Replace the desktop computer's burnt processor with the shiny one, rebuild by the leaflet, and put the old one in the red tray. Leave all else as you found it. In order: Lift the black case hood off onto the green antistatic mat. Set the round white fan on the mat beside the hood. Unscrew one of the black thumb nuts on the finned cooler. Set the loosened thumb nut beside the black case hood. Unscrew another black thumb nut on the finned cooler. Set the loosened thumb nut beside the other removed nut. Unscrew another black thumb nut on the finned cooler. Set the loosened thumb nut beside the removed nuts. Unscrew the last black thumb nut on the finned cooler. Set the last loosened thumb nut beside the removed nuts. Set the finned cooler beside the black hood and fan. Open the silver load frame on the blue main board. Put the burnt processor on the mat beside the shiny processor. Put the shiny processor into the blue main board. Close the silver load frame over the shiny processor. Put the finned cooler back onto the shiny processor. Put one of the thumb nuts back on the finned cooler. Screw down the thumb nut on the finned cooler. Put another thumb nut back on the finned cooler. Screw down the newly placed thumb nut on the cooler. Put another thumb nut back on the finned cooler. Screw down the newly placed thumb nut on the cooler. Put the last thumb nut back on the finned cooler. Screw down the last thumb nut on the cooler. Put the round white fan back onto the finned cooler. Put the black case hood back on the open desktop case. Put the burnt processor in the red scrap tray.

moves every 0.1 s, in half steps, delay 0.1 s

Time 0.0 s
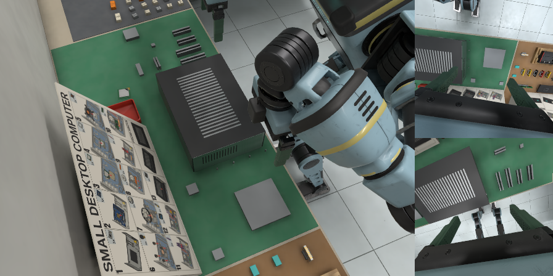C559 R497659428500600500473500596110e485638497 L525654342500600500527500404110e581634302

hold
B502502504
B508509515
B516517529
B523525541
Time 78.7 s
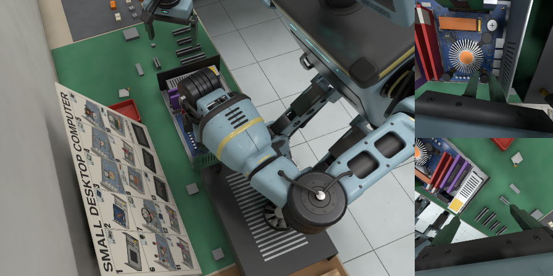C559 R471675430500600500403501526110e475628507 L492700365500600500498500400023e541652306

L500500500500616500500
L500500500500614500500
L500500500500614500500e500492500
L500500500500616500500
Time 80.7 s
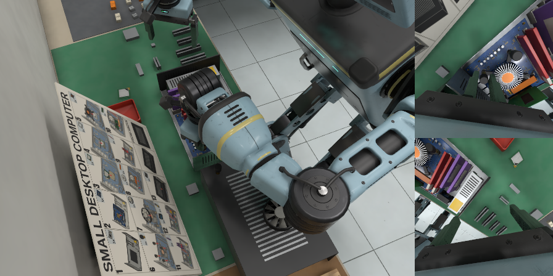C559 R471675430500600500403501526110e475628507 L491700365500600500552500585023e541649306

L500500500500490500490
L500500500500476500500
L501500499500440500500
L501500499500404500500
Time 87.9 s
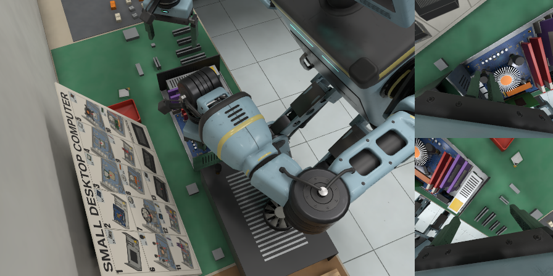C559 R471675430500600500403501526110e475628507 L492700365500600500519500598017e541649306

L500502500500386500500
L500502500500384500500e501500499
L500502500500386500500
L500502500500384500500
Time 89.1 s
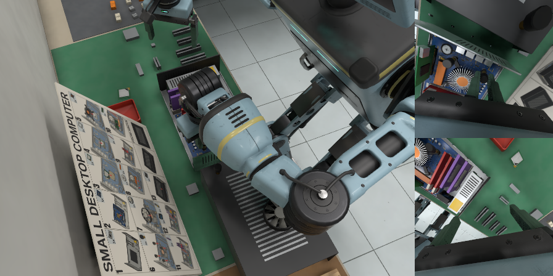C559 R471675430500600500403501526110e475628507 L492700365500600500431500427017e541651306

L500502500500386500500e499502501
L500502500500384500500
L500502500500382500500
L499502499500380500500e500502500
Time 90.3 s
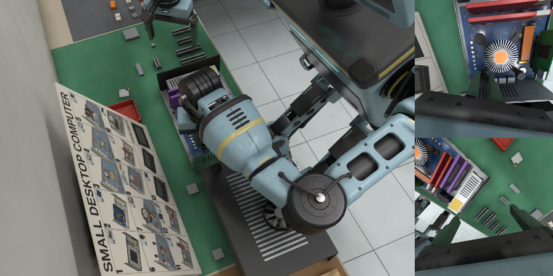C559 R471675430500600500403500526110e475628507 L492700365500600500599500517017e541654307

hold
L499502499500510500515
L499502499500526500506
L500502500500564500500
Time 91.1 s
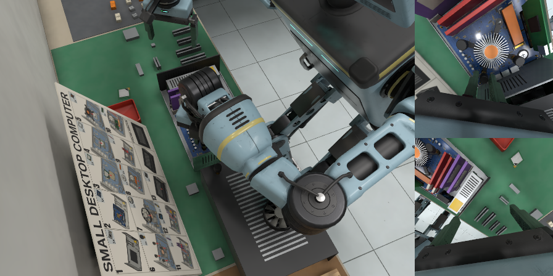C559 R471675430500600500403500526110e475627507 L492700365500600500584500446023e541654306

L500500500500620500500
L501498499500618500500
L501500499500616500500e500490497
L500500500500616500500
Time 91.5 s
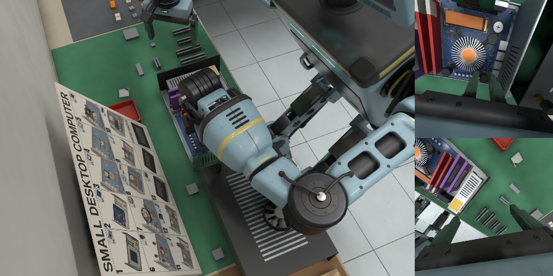C559 R471675430500600500403501526110e475627507 L492700365500600500513500401023e542652306

L499500501500616500500
L499498501500616500500
L500500500500618500500
L500500500500620500500e500490500
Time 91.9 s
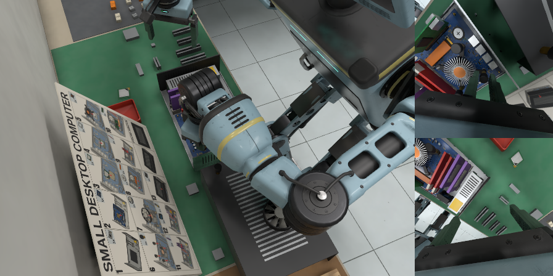C559 R471675430500600500403500526110e475628507 L492700365500600500433500426023e541652306

L500500500500618500500
L500500500499616501500
L501502499499614501500
L500500500500614500500e500496500
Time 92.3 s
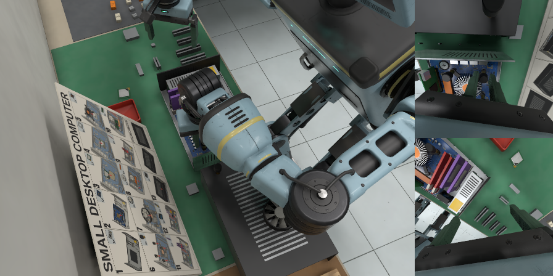C559 R471675430500600500403501526110e475627507 L492700365500600500400500503023e541651306

L500500500500614500500
L500500500500616500500
L500500500500616500500e500496500
L500500500500616500500
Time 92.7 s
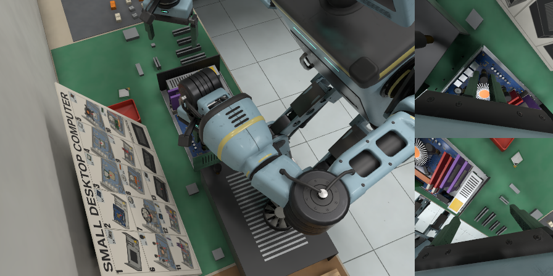C559 R471675430500600500403501526110e475627507 L492700365500600500436500577023e541650306

L499500501500614500500
L500500500500614500500e500496500
L500500500500616500500
L500500500500604500500
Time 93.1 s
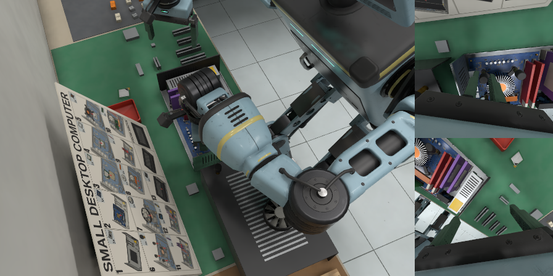C559 R471675430500600500403501526110e475627507 L492700365500600500516500599023e541649306

L500502500500562500500
hold
L500500500500504500500
hold
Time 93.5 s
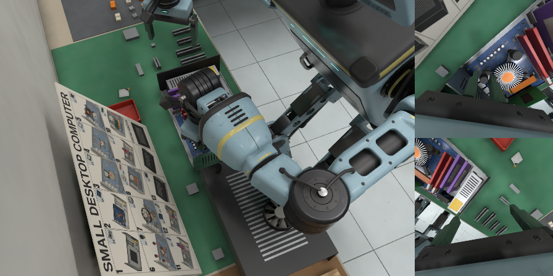C559 R471675430500600500403501526110e475627507 L492700365500600500552500585023e541650306

hold
L500500500500490500491
L500500500500474500500e501494496
L500500500500438500500
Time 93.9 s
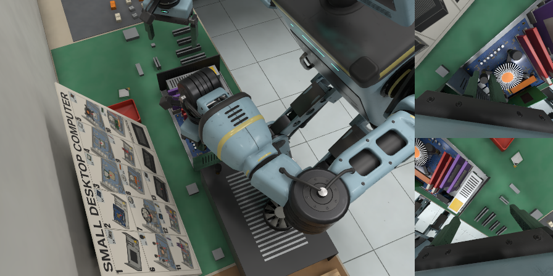C559 R471675430500600500403501526110e475628507 L492700365500600500548500588017e541649306

L500500500500404500500
L500498500500388500500
L500498500500386500496e503498497
L500498500500384500500
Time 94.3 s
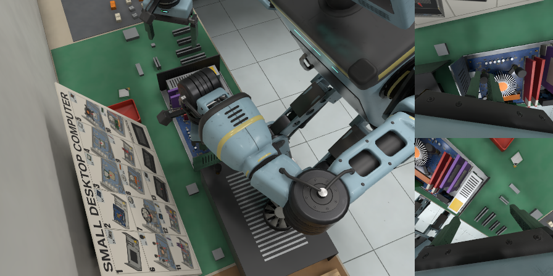C559 R471675430500600500403500526110e475628507 L492700365500600500480500598017e541650306

L500498500500382500500
L500498500500382500500
L500498500500382500500e501496499
L500498500500386500500
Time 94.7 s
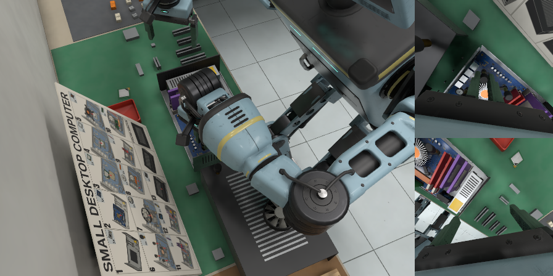C559 R471675430500600500403501526110e475628507 L492700365500600500412500548017e541650306

L500498500500386500500
L500498500500384500500
L500498500500382500500e500498500
L500498500500382500500
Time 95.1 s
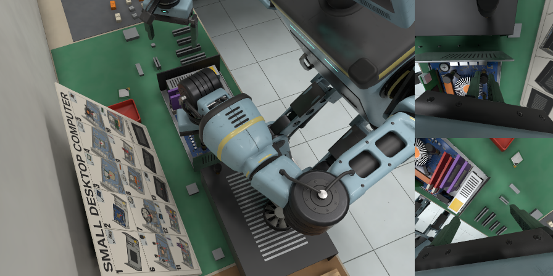C559 R471675430500600500403501526110e475628507 L492700365500600500406500466017e541651306

L500498500500384500500
L500496500500382500500
L500496500500380500500
L499496499500380500500e499498501
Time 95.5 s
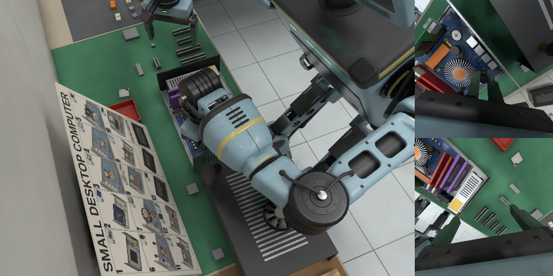C559 R471675430500600500403501526110e475628507 L492700365500600500466500406017e541652306

L499496499500380500500
L500496500500380500500
L500500500500382500500e499502501
L500502500500386500500
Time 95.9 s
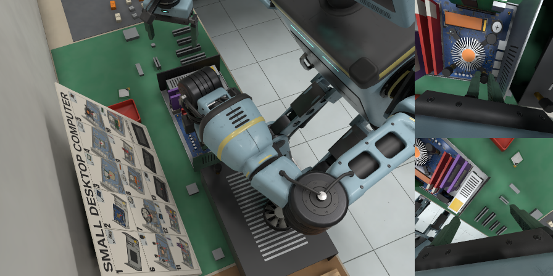C559 R471675430500600500403500526110e475628507 L492699365500600500542500409017e541652306

L500502500500386500500
L500500500500384500500e500502500
L499500501500382500500
L500500500500400500500
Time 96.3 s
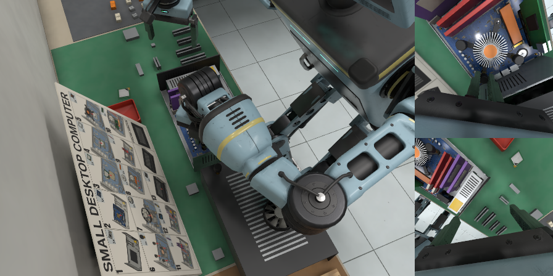C559 R471675430500600500403501526110e475628507 L492699365500600500596500472017e541653306

L500500500500444500500
L500500500500482500500
hold
hold
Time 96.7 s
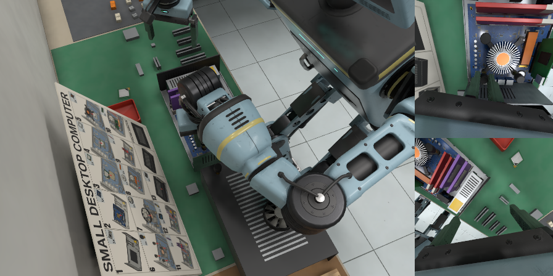C559 R471675430500600500403501526110e475628507 L492699365500600500598500519017e541654307

hold
L500494500
L499486501500502500500
L499474501500510500500
L500460500500524500500
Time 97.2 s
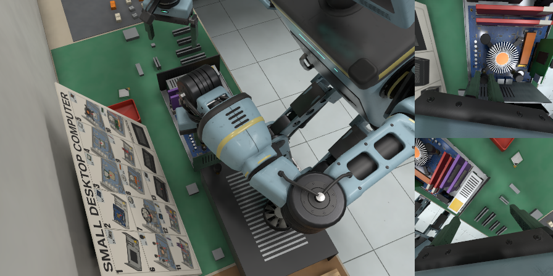C559 R471675430500600500403501526110e475628507 L491696365500600500599500516017e541653307

L500438500500554500500
L499422499500582500500e500432500
L502424491500596500500e507426495
L507434480500598500500e515438486
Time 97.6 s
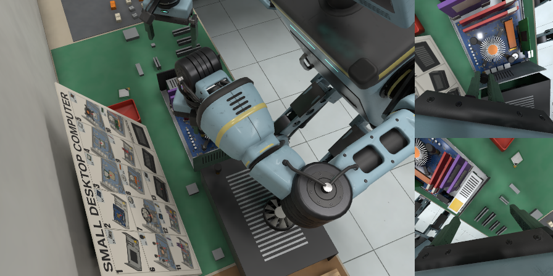C559 R471675430500600500403501526110e475627507 L492682364500600500593500463017e541641307

L511454467501598499500e523454478
L516472455499600499500
L520482445500600500500
L525498436500600500500e540492455
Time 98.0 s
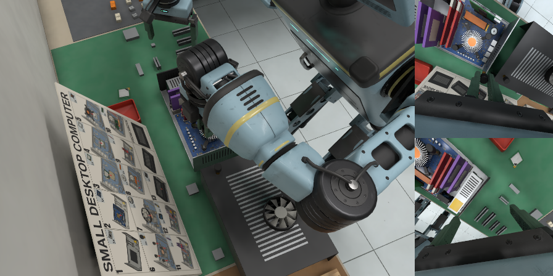C559 R471675430500600500403501526110e475627507 L495674355500600500544500410017e547636300

L523500432500600500500e549486455
L523500432499600499500e545500459
L521502435499598499500e542514462
L518508438500600500500e537518468
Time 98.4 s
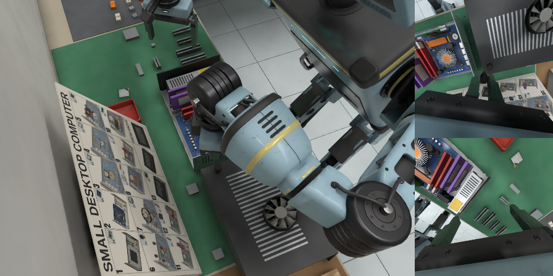C559 R471675430500600500403501526110e475627507 L500675341500600500472500404017e557635291

L514522451500600500500e533522473
L514538464500598500500
L509550481499588499500
L504554493499570501500
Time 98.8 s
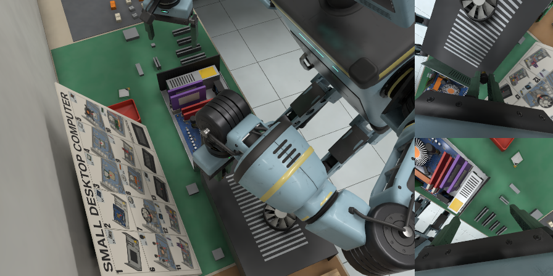C559 R471675430500600500403500526110e475628507 L503682333500600500416500445017e562642286

L500542500500542500500
L501526501500518500500
hold
hold
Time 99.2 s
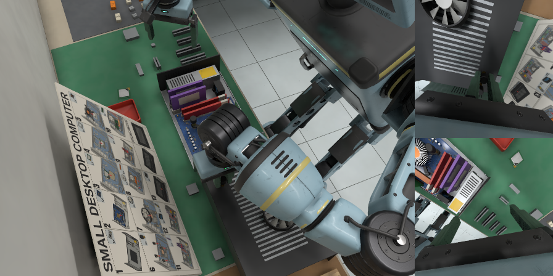C559 R471675430500600500403501526110e475628507 L503688333500600500407500462017e563645286

L500502500500500500500
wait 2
L500502500500500500515
L500502500500500500509
hold
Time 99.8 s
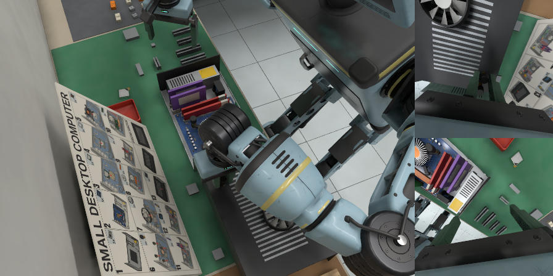C559 R471675430500600500403501526110e475628507 L503688333499600500407499463026e563645286

hold
L500488500500504500500
L500464503500508500500
L495456517500526500500
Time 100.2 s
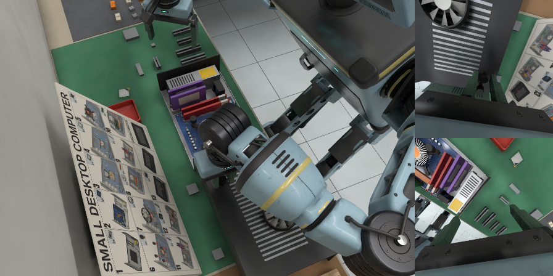C559 R471675430500600500403501526110e475628507 L503685333499600500406499466026e563644286

L486474539500552500500e469480523
L477492558500576500500e459488530
L474498568500592500500
L473498575500600500500
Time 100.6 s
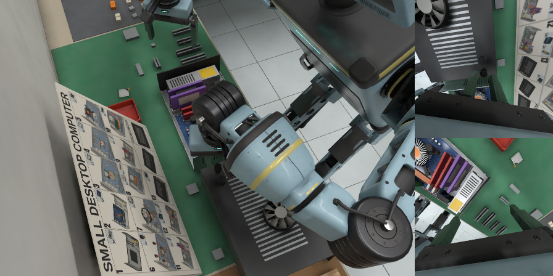C559 R471675430500600500403500526110e475627507 L499681344500600500401500516026e554641292

L470500581500604500500
L467502581500604500500e445498558
L466500582500606500500e448496561
L467500581500604500500e452498562
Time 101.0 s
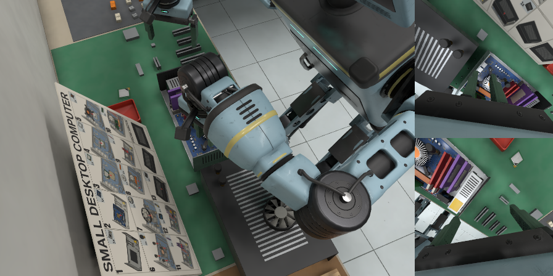C559 R471675430500600500403500526110e475628507 L492681361500600500441500581026e542641305

L472502579500604500500e457502563
L474508574501604501500e465504557
L478520563501604501500e473510548
L483536549501598501500e479518538
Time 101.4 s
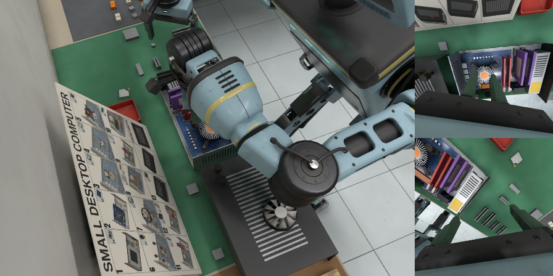C559 R471675430500600500403501526110e475628507 L486683377501600500514500599026e534642318

L489550533500584500500e487524526
L494546519500560500500
L497524506501528501500
hold
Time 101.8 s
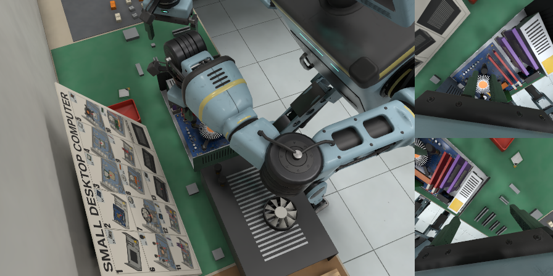C559 R471675430500600500403501526110e475627507 L485692382501600500555499583026e532646322

L500500500
hold
L499510501500500500505
L499530501
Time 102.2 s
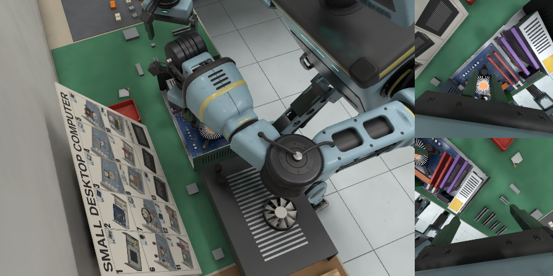C559 R471675430500600500403501526110e475627507 L485692382500600500555500583029e532647321

L501542501
L501540501500500500497
L500526500
L500512500
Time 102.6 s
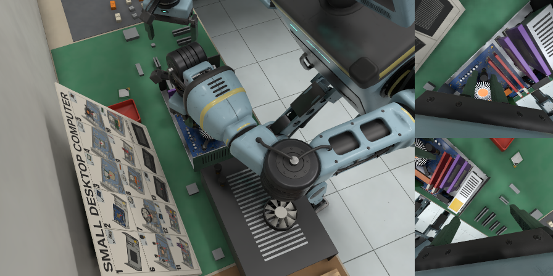C559 R471675430500600500403501526110e475627507 L485700382500600501555499583028e532651321

hold
hold
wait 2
L499500501500490500483
L499500501500474500500
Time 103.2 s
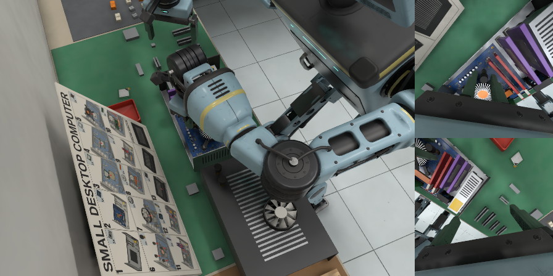C559 R471675430500600500403501526110e475627507 L485700382500600501553499585018e532652321

L500500500500440500500
L500500500500406500500e497500503
L499500501499388499500
L499500501500384500500
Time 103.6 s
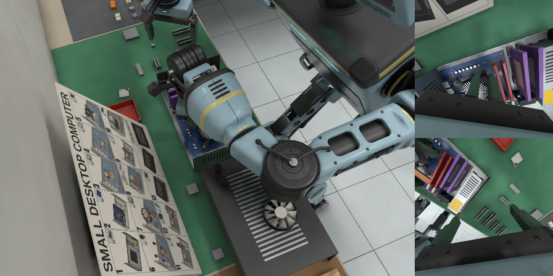C559 R471675430500600500403501526110e475628507 L485700382500600500495500600017e532652322

L499500501500386500500e500500500
L499500501500386500500
L499500501500384500500
L499500501500380500500
